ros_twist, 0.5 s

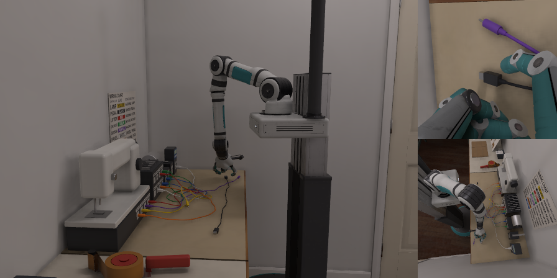R 256 -409 46, -16 -65 -75, 78 37 -50, 42, tips 0 24 113, 37 -12 146, -16 -19 81, -23 31 146, -30 -10 148. Base. Camera 384 1657 561, -1 -99 -15, -100 1 0

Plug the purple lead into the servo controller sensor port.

twist: {linear: {x: -0.019, y: -0.007, z: -0.001}, angular: {x: 0.03, y: 0.11, z: -0.09}}
gripper: {position: 0.043}
thumb: {thumb_x: 0.000, thumb_y: 0.000, thumb_z: 0.000}
index: {index_x: 0.000, index_y: 0.000, index_z: 0.000}
middle: {middle_x: 0.000, middle_y: 0.000, middle_z: 0.000}
ring: {ring_x: 0.000, ring_y: 0.000, ring_z: 0.000}
little: {little_x: 0.000, little_y: 0.000, little_z: 0.000}
cmd_vel: {linear: {x: 0.000, y: 0.000}, angular: {z: 0.000}}
